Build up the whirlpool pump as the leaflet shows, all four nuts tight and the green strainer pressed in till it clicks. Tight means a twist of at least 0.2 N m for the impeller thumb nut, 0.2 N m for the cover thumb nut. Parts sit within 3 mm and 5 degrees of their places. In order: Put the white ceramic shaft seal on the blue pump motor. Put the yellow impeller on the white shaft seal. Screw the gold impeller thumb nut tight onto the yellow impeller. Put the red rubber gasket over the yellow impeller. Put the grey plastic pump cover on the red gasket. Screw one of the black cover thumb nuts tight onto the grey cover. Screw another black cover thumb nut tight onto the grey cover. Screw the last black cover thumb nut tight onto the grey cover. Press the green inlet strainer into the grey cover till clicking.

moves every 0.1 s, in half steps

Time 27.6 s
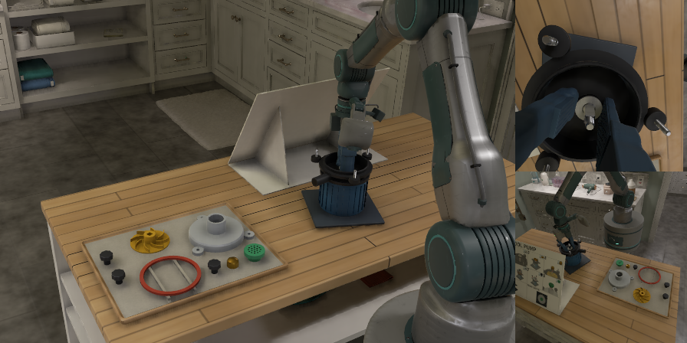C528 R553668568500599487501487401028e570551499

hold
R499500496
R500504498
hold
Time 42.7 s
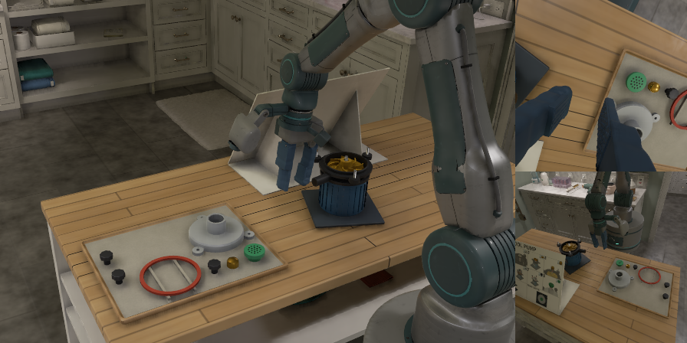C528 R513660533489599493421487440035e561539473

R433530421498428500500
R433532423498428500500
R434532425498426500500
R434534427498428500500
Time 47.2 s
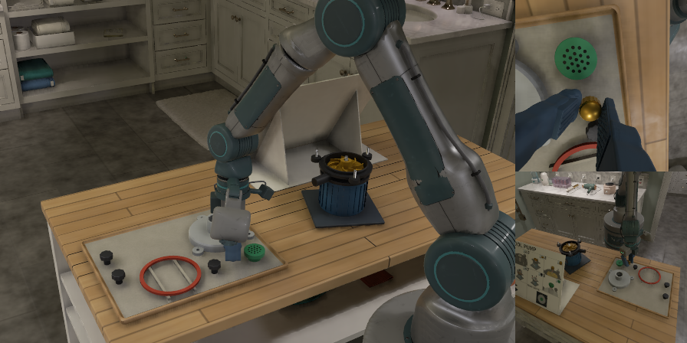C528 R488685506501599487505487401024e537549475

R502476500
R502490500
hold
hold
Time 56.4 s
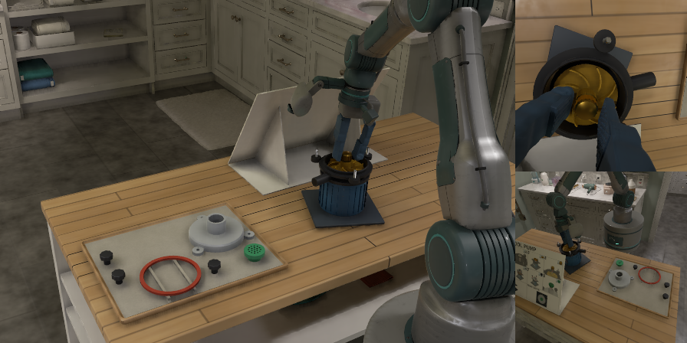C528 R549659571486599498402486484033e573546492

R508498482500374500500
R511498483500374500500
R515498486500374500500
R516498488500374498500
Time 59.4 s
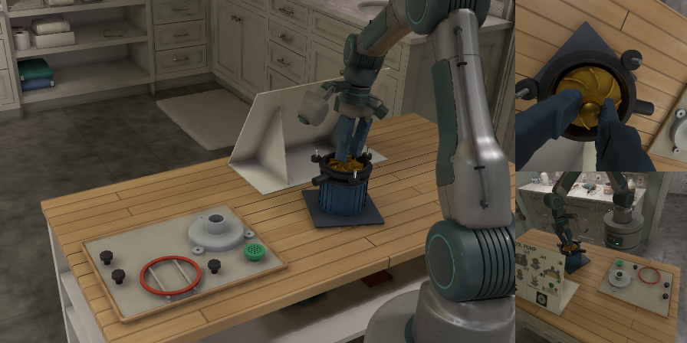C528 R550659570489599492414486450024e573548494

R493498514502626500500
R495498515502626500500
R499498515500626500500
R503498514502626500500
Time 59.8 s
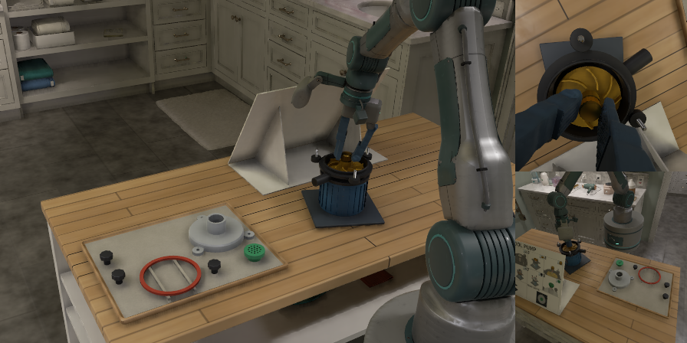C528 R550659573487599502404487524024e574546491

R505498513502624500500
R508498510502624500500
R510498510502626500500
R512498506502626500500
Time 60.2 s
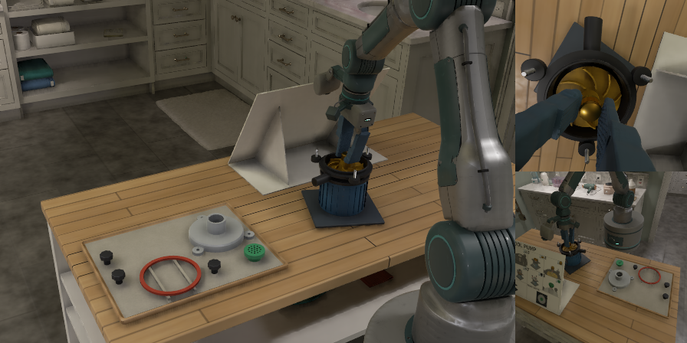C528 R552659575495599512467487593024e573544489

R513498503502626500500
R514498499500624500500
R514498497500626500500
R513498493500626498500
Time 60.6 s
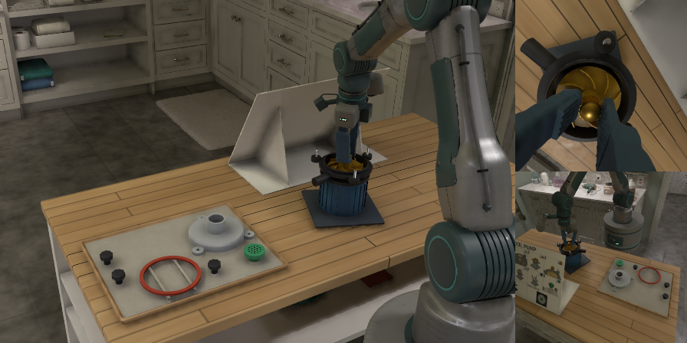C528 R555660575506599512551487585024e571545489

R510498490500618498500
R506498492500578498500
R501498496502532500515
R502498500500504500509
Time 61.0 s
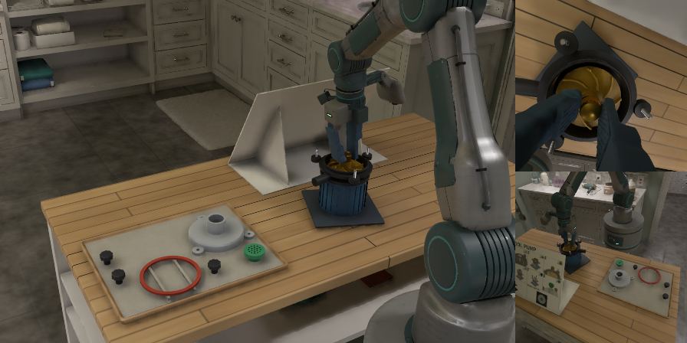C528 R556660574511599508583486554025e570546490

R504498501
R504498501
hold
hold
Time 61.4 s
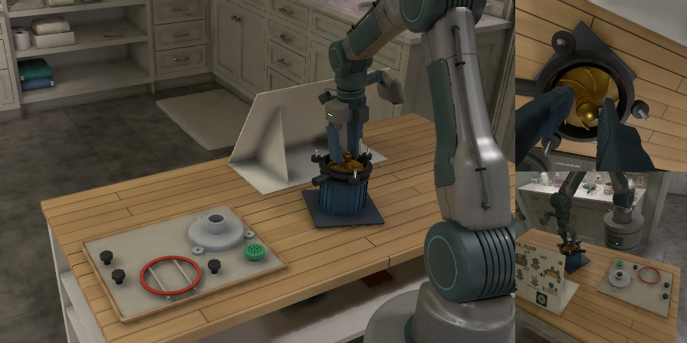C528 R557660574511599507583487555033e570546491

hold
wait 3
R494498501502452500500
R489498507502404500500
R485498505500376500500
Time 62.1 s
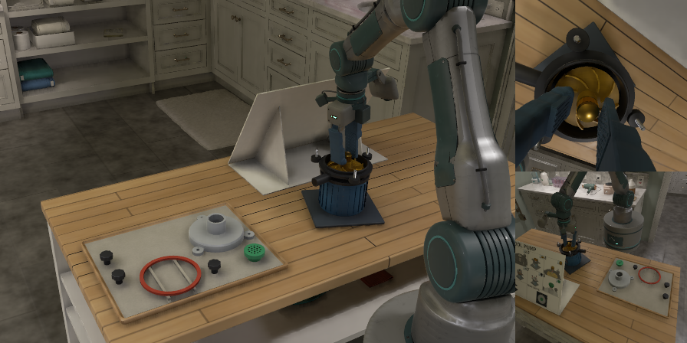C528 R556660575509599511562486577033e570545490

R485500505500374500500
R484500502500374500500
R483498498500374502500
R484496491500374502500
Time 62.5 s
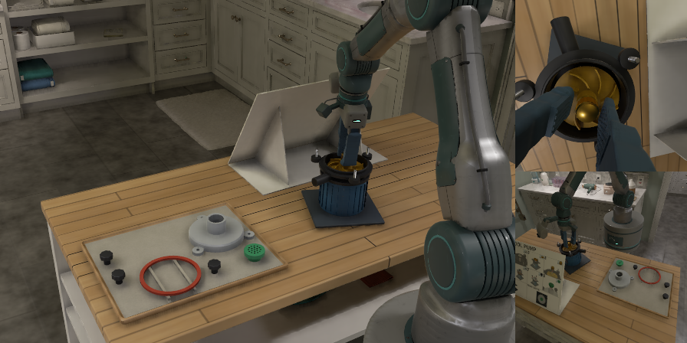C528 R553660576500599513491487599033e572545489

R483496489500374502500
R484496485500374502500
R488496484500374502500
R494498481500374500500
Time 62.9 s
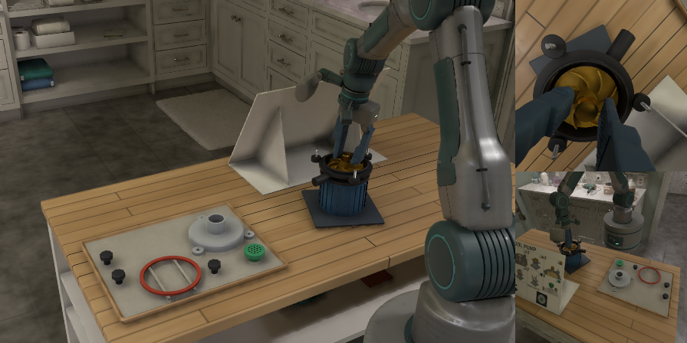C528 R549660574488599507413486547033e573545490

R498498480500372500500
R499498480498372500500
R503498479498374500500
R508498482498374500500
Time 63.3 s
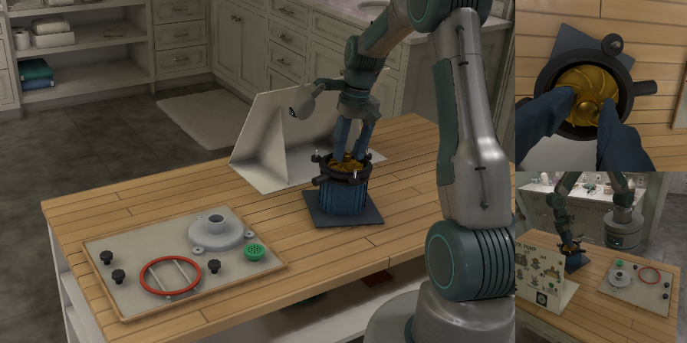C528 R549660570487599495408486463033e573547493

R511498483500374500500
R513498487500374500500
R516498488500374500500
R517498494500374498500
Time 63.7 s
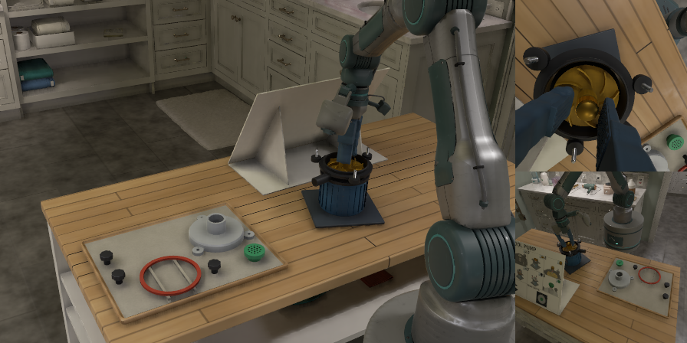C528 R552660568495599487470486405033e572548495

R518496498500376498500
R519496502500376498500
R517498504500374498500
R516498507500374498500
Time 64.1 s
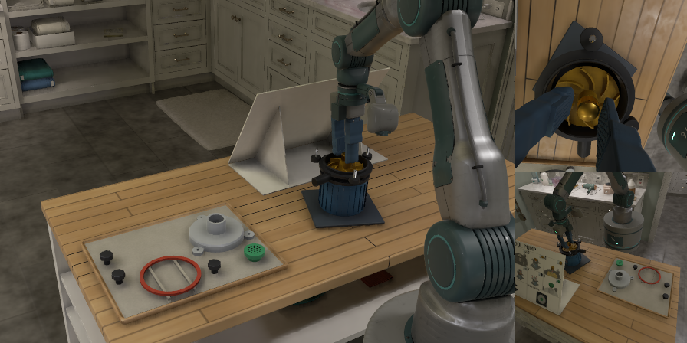C528 R556660568507599488554486417033e570549495

R512498509500382500500
R506498507500424500500
R499498504502468500479
hold
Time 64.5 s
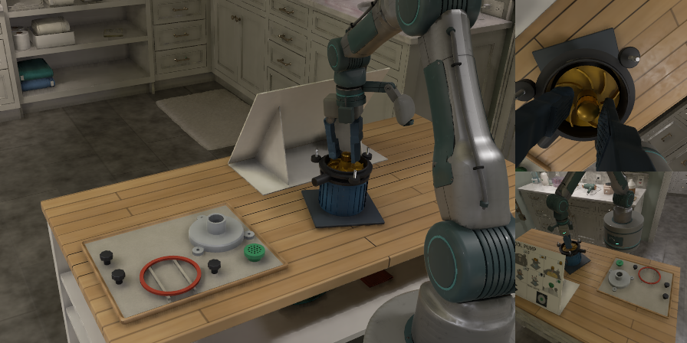C528 R557660570512599493590486458033e569548494

R498496498
hold
hold
hold
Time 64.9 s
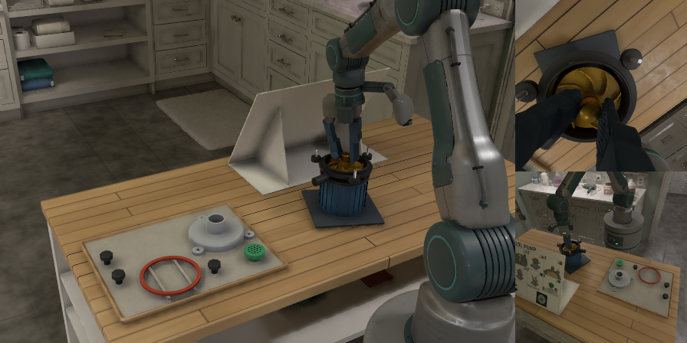C528 R557660570512599494590486458024e569548494

R496496493500550500500
R493496487500598500500
R489496486500626500500
R487496489500626500500
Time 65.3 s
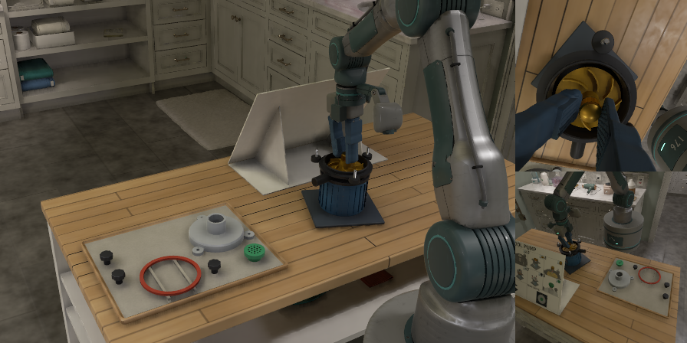C528 R555660569507599488546486412024e570549495

R486496491500626500500
R484496493500626502500
R485496497500626502500
R484498502500626502500
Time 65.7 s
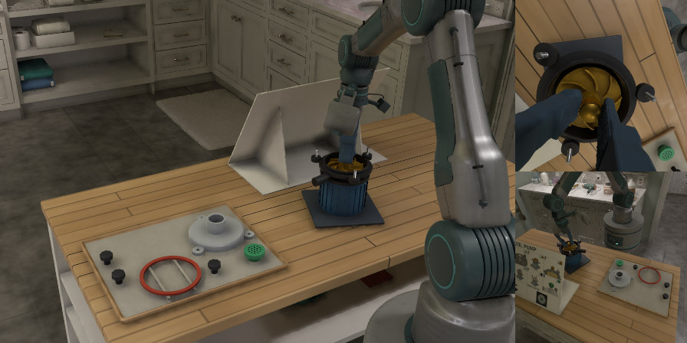C528 R552660568495599487462486408024e572549495

R486498503500626500500
R487496507500624500500
R490496508500624500500
R492496512500626502500
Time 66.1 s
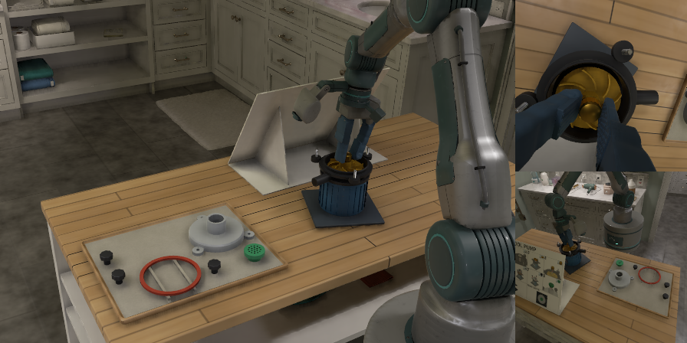C528 R550660570488599494409487460024e573547493

R497496513502626502500
R501496514502626500500
R503496514502626500500
R507496513500626500500
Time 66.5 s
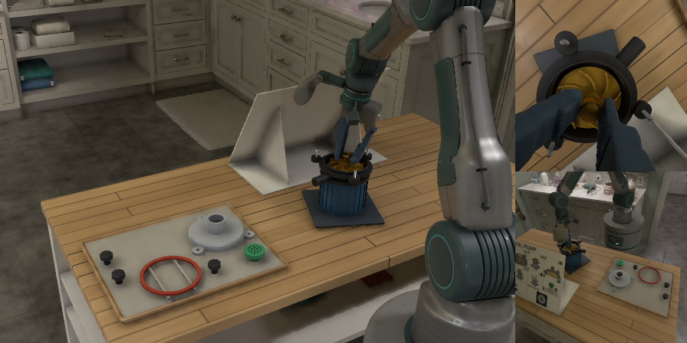C528 R550660574489599507417487554024e574545490

R508496510502626500500
R512496508502626500500
R513496505502626500500
R515496501502626500500
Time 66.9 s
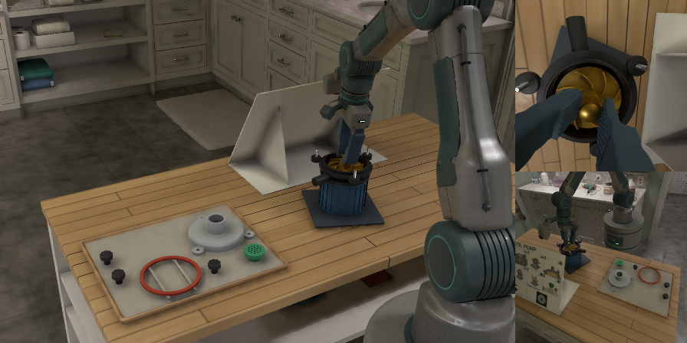C528 R553660575498599513488487598024e572544489

R516496496502626500500
R515496495502626500500
R514496491502626500500
R512496489502618498500
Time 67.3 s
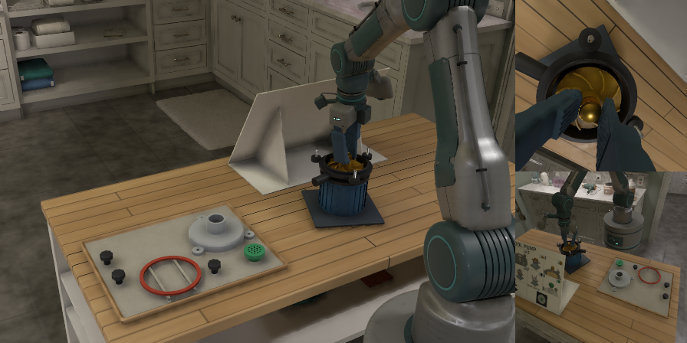C528 R555660575508599511560487579024e571545489

R508496490500578498500
R503496495500532498515
R504496499500504500509
R506496501
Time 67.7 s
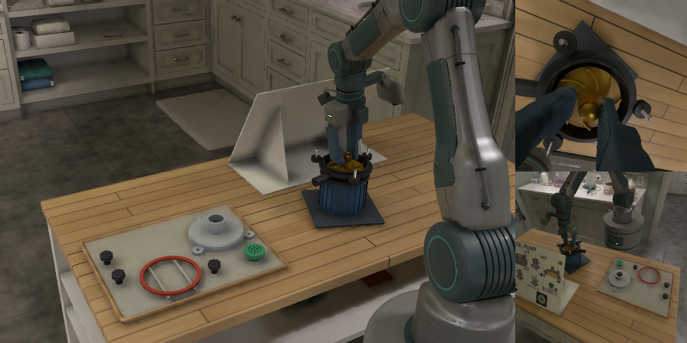C528 R557660574511599507583487554035e570546490

hold
hold
hold
hold
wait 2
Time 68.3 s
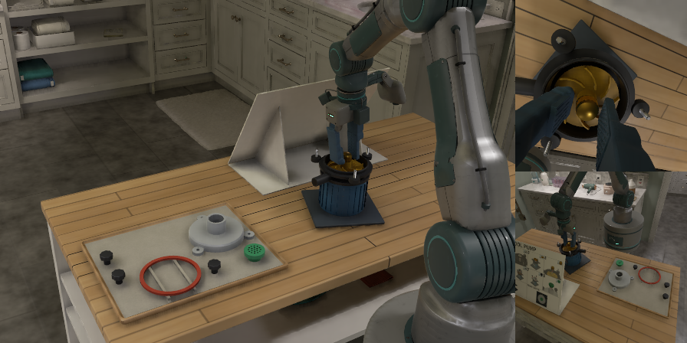C528 R557660574511599507583487555033e570546491

R495498503500452500500
R488498509500404500500
R483498508502376500500
R482498504502374500500
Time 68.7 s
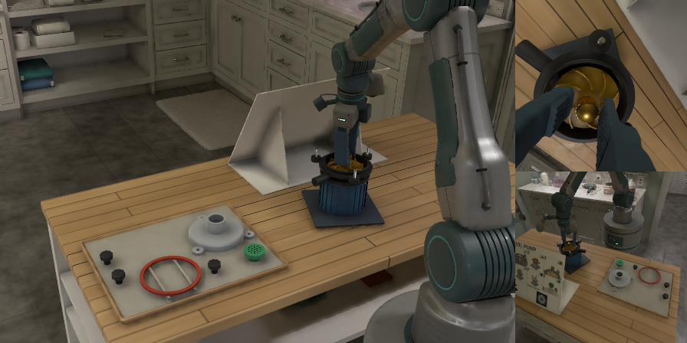C528 R555660576506599512544487589033e571545490

R484496502500372502500
R484498500500374502500
R485498495500374502500
R483498487500374500500
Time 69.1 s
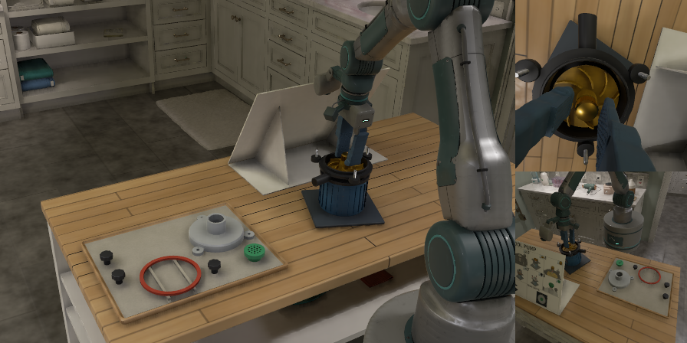C528 R551660576493599512450487585033e573545489

R484498485500374500500
R488498482500374502500
R494498481498374502500
R498496480498374502500
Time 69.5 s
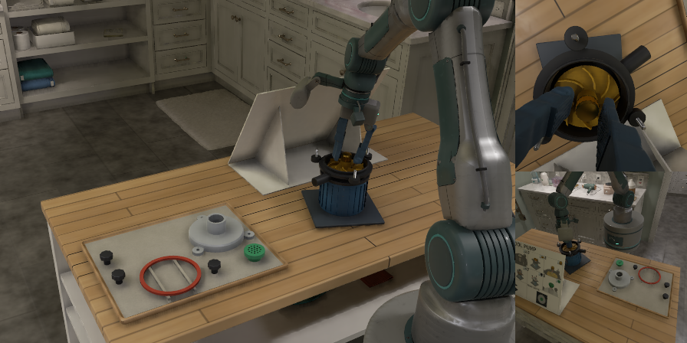C528 R549660573487599502402486516033e573546491

R499496480498374500500
R503496479500374500500
R508498480500374500500
R512498481500374500500
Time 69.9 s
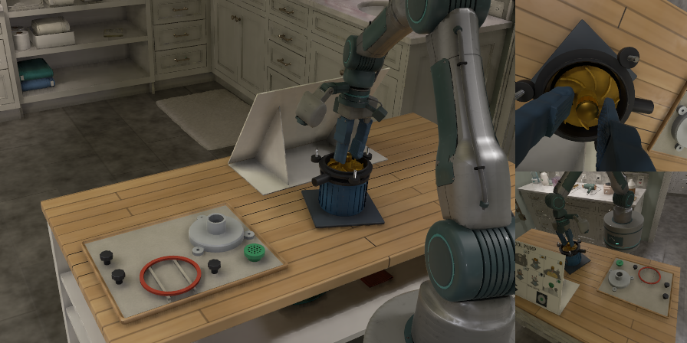C528 R550660569489599491425486435033e573547493

R513498485498374500500
R516498488500374498500
R517498494500374498500
R518496498500374500500
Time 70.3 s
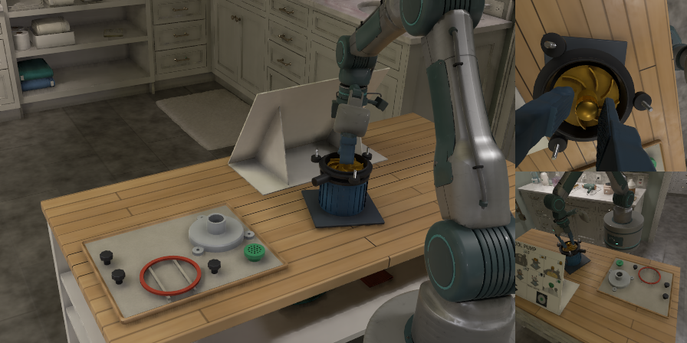C528 R553660567500599486502486401033e571549495

R519498502500374500500
R517498504500374498500
R514498509500374498500
R511498512500384498500
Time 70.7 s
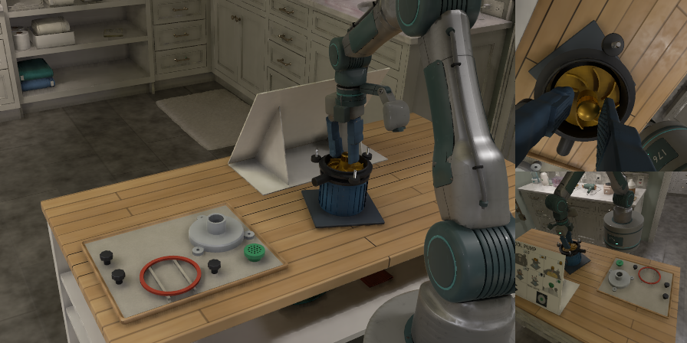C528 R556660569510599491578486439033e570549495

R506498509502424500500
R498498502502468500479
hold
R496498499
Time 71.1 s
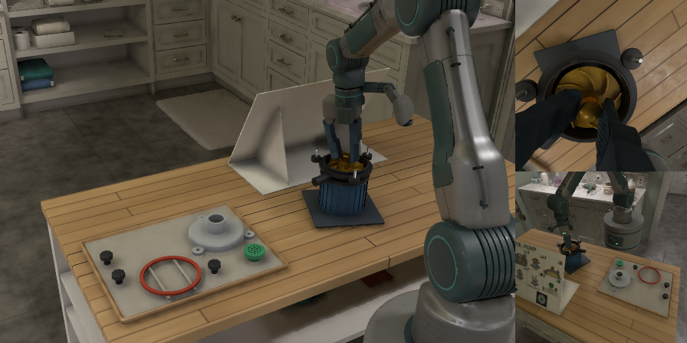C528 R557660570512599494590486459025e569548494

hold
hold
hold
R497496495500550500500
R493498489500598500500
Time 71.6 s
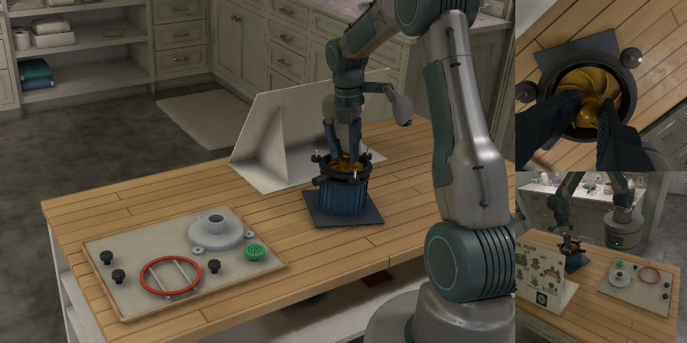C528 R556660570512599493585486449024e569549495

R489498488500626500500
R486498491500626500500
R484498493500626500500
R483498498500626500500
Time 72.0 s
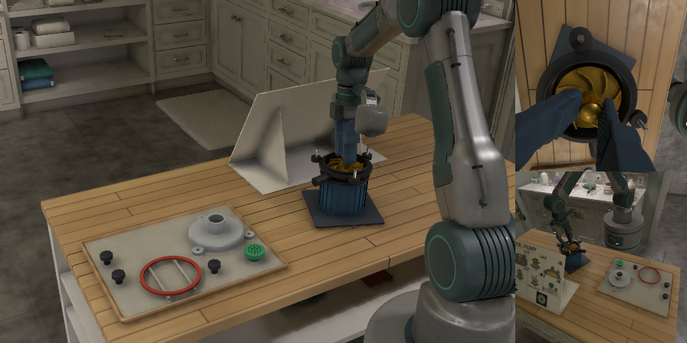C528 R554660568503599486516486402024e571549496

R484498500500626500500
R484496502500626502500
R485496505502626502500
R487496507500626500500
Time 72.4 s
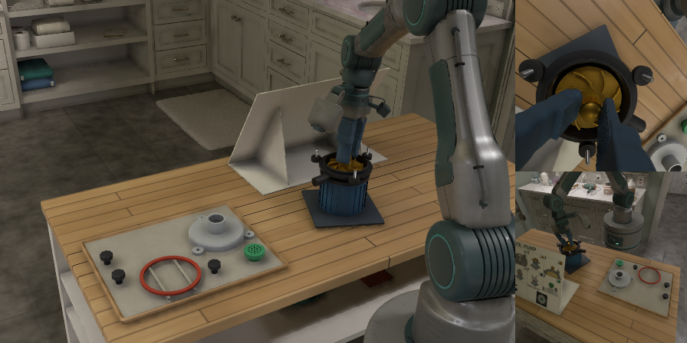C528 R551660569491599489435486425024e573548495

R490496510500626500500
R492496512500626500500
R497496513502626502500
R499496513502626500500
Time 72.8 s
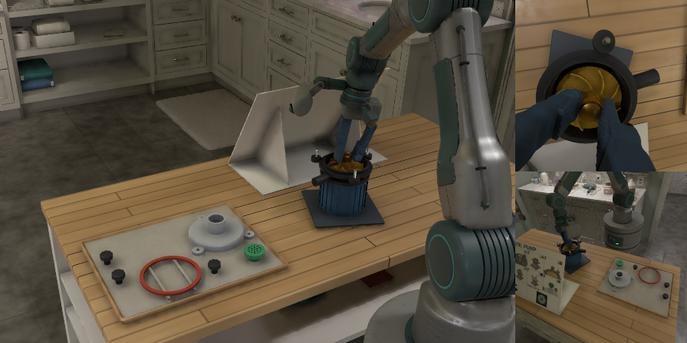C528 R550660572486599498401486492024e574546492

R503496512502624500500
R507496511502624500500
R508496508502626500500
R512496508502626500500
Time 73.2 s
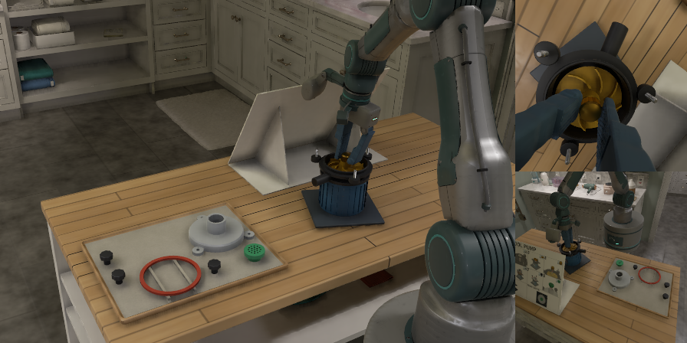C528 R551660574492599510438487578024e573545489

R513496503502626500500
R515496501502626500500
R514496497502626500500
R513496495502626500500
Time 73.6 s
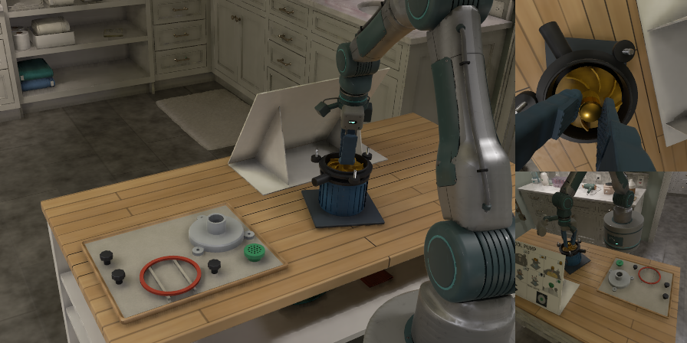C528 R554660575503599513520487597024e572544489

R512496491500626500500
R510496490500618500500
R506496492500578498500
R501496496500532498515
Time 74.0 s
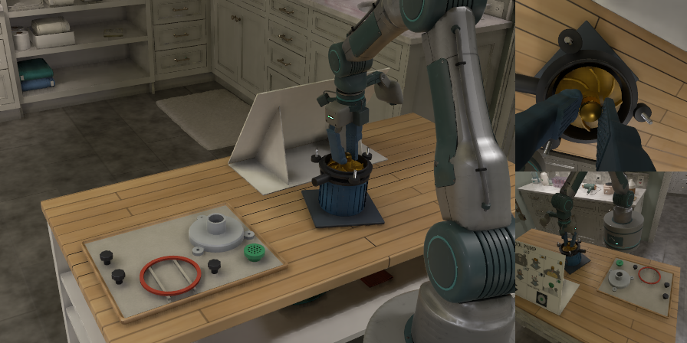C528 R556660574510599508579487559024e570546490

R502496500500504498509
R504496501
hold
hold
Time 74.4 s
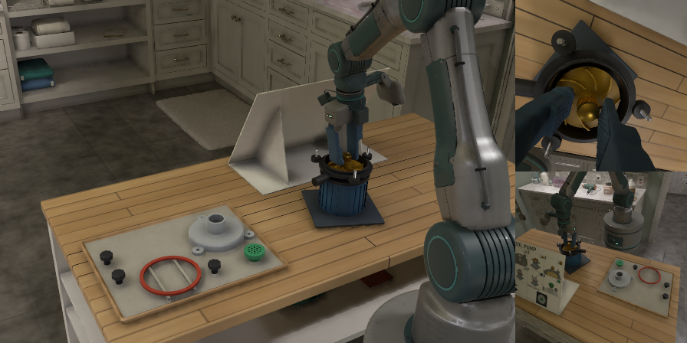C528 R557660574512599507583486555033e570546491

hold
hold
hold
R497498505500452500500
R492498510500404502500
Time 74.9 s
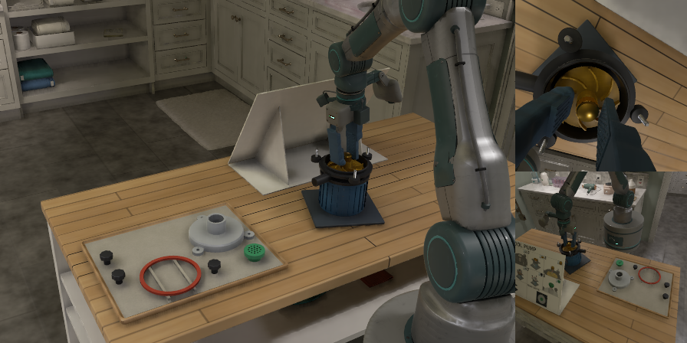C528 R556660575510599509570486570033e570546491

R488498509500376502500
R484496504502374502500
R482496500502374500500
R481498496500374500500
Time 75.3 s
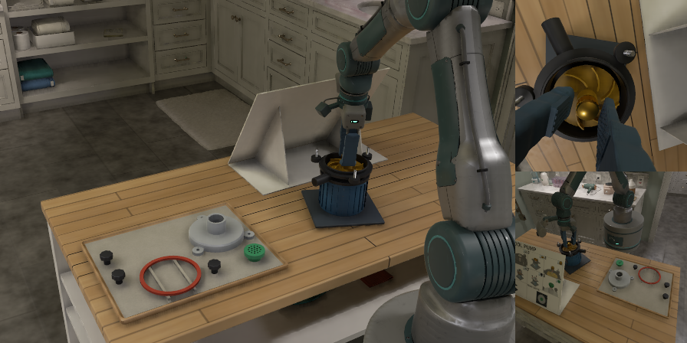C528 R553660576499599514491486599033e572545489

R482498492500374500500
R483498489500374502500
R486498485500374502500
R488498484498374502500
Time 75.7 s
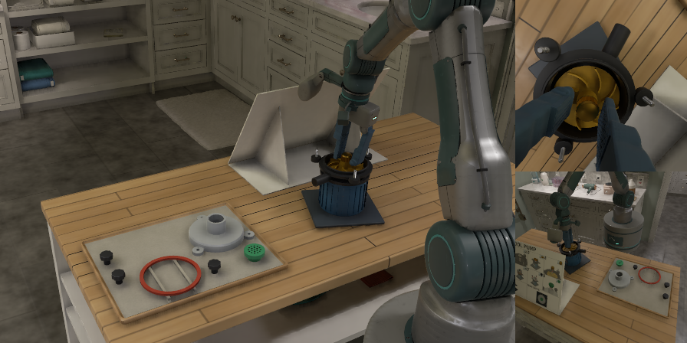C528 R550660574489599508419486556033e573545490

R494498481498372500500
R496498480498372500500
R499498478500374500500
R503498479500374502500
